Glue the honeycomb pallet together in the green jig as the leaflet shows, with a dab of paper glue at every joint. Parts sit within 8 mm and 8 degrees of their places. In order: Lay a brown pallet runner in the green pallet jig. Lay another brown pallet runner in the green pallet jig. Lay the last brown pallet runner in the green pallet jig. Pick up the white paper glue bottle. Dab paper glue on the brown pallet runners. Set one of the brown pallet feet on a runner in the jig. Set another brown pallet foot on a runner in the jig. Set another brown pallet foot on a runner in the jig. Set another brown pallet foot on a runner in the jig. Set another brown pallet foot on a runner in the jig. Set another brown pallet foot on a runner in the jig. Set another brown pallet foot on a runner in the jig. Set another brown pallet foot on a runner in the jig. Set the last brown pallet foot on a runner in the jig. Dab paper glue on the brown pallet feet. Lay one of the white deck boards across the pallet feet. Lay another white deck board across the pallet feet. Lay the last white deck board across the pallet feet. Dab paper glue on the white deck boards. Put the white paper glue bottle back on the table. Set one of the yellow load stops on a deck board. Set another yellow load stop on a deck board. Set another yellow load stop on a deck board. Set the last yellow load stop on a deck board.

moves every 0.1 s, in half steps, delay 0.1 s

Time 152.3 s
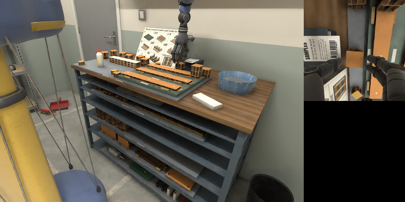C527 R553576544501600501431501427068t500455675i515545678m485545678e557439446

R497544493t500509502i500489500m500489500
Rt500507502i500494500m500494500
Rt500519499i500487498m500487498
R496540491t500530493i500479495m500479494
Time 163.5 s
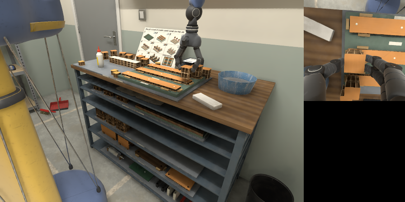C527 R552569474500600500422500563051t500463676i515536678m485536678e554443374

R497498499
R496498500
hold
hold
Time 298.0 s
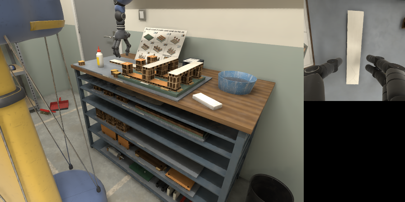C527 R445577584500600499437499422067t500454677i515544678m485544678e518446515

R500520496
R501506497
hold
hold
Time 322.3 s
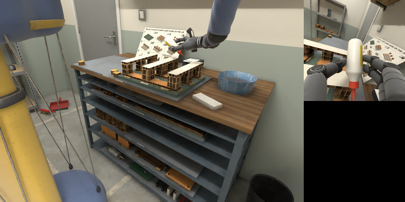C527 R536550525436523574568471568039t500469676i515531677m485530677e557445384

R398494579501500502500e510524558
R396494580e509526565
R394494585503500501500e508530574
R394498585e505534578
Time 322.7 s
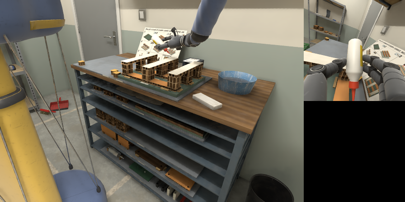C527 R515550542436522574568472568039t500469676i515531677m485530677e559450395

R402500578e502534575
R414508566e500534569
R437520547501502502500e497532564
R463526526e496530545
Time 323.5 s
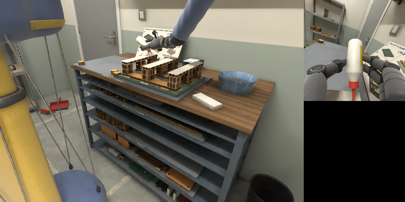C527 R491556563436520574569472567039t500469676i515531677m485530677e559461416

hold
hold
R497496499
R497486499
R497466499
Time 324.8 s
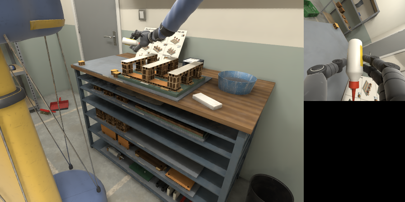C527 R467553563430530565511415551039t500469676i515530677m485529677e559458424

R401518501558456430500e492496572
R397520502561452431500e489498580
R399522501560450433500e486498583
R401520501560448435500e483494587
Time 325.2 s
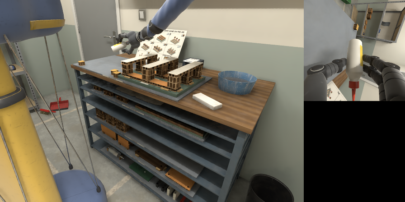C527 R447558563429540558455411506039t500469676i515530677m485529677e557458439

R402518502559446438500e480492590
R401520501560444440500e472494597
R399522501561440441500e465492607
R403530500557440443500e462496604
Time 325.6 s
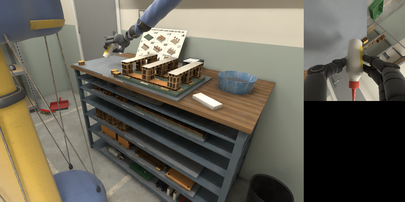C527 R426563564428550549430448451039t500469676i515530677m485529677e552457458

R414536500551448450500e465520579
R439540498536464466500e472532550
R469536497519482482500e483528526
R490518497506494493500
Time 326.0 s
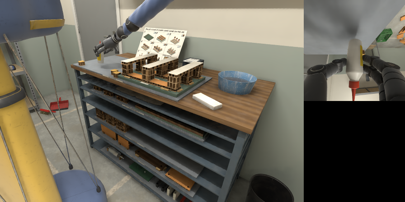C527 R409571564430558542445494417039t500469676i515531677m485529677e545460476

hold
R498496501500500500500
hold
R498500501
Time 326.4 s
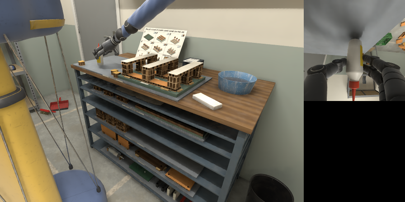C527 R408574564431559541448498415039t500469676i515531677m485529677e544461477

R500512500
R500522500
R499522498
R499514498
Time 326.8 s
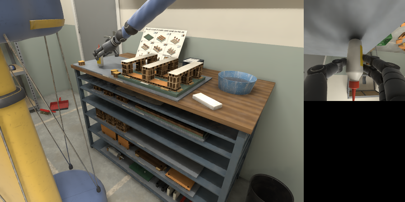C527 R409577564430559541448498415039t500469676i515531677m485529677e543463478

hold
R497500499
hold
hold
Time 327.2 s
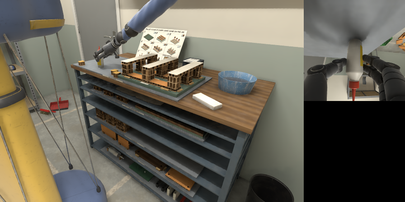C527 R409579564430559541448498415039t500469676i515531677m485529677e543464478

R497498499
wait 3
Rt500511497i500491498m500491498
Rt500504499i500497499m500497499
Rt500499500i500501500m500501500
Rt500498500i500502500m500502500
Rt500497500i500503500m500503500
Rt500496500i500504500m500504500
Rt500491500i500509500m500510500
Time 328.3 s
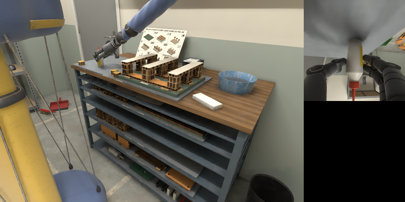C527 R409579564431559541448498415044t500466676i515533678m485532678e543464478

Ri500507500
Rm500506500
hold
R497498499500502500500
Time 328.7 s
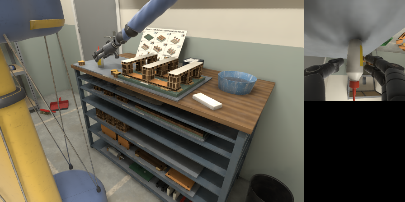C527 R409579564431559541448498415060t500458676i515540678m485541678e543464478

R497498497500514500500
R494498496502530499500
R491496493501546497500
R491496493499558498500e494554481
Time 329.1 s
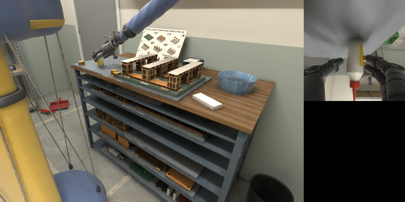C527 R408579564437559551436499423061t500458676i515541678m485541678e543467476

R489496494499564498500e484564493
R488496496501566497500e474578504
R488496496501566497500e460592514
R488496496502564499500e448602521
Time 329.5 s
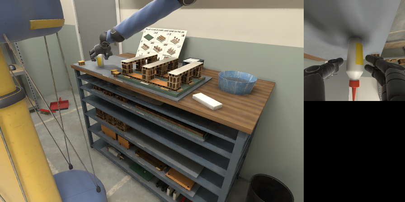C527 R408578564461560570412499452061t500458676i515541678m485541678e540479475

R490496496502556499500e441596526
R494498496501544497500
R494498496501526497500
R497500497
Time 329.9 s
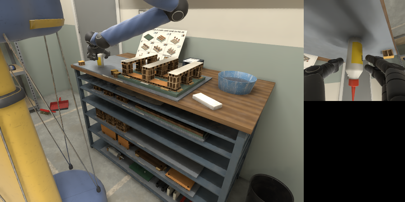C527 R407578563492561579401499490061t500458676i515541678m485541678e529497480

hold
hold
R497498497t500504500i500496500m500496500
R496498495m500495500
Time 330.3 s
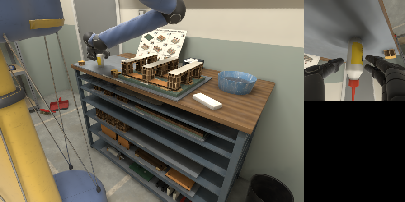C527 R407578563494560579400500492061t500458676i515541678m485541678e527500481

Rt500504500i500496500
Rt500504500i500496500m500495500
Rt500504500i500496500m500495500
Rt500504500i500496500
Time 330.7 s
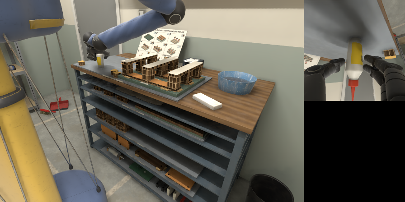C527 R407578563494560580400500492051t500463676i515536678m485536678e527500481

Rt500504500i500496500m500495500
Rt500504500i500496500m500496500
Rt500504500i500496500m500496500
Rt500499500i500496500m500496500
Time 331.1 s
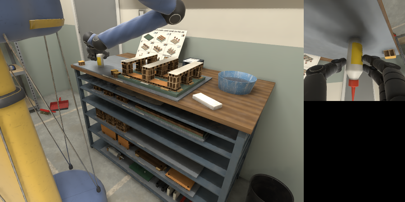C527 R407578563494560580400500492042t500467676i515531678m485530678e526500481

Ri500501500m500496500
Rt500506499i500497499m500497499
R497498497t500514497i500493498m500494498
R498498494t500519495i500488497m500490497
Ri500488497m500489497
R497498497i500486497m500487497
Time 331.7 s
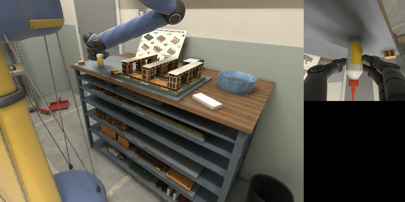C527 R407578563494560580400500492039t500469676i515531677m485529678e526500481

hold
hold
R497478497i500487497
R499452496
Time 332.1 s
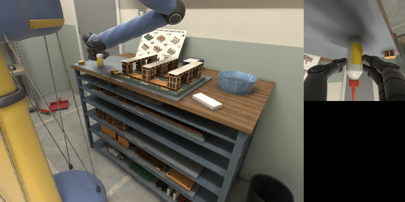C527 R407578563494560580400500492038t500469676i515530678m485529678e526501481

R505414496e530456490
R515388494e547436477
R532392489
R550408484
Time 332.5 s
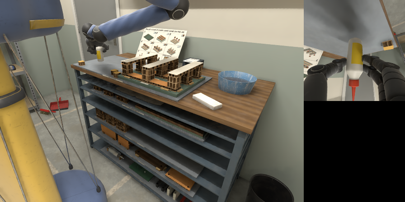C527 R409563562494560580400500492038t500469676i515531678m485529678e532493480

R572426480
R596442477e573410396
R616458473500500500500e574410372
R624472472e564416358
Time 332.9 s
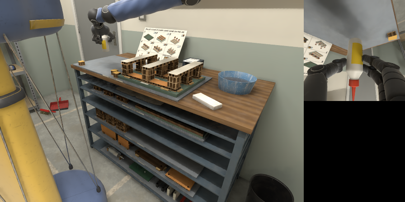C527 R424546560494559580400500493038t500469676i515530678m485529678e546477464

R627478473502502499500e555424351
R627482473502504499500e541430354
R627484473502508499500e530438359
R625486474500510500500
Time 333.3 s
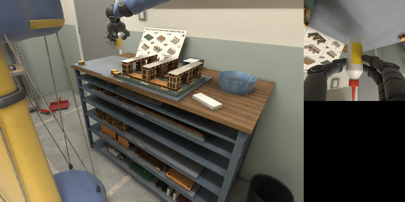C527 R450542554495559581400501494038t500469676i515530678m485529678e557462435

R627486473500510500500
R627488473500512500500
R627490473500514500500
R625492474500516500500
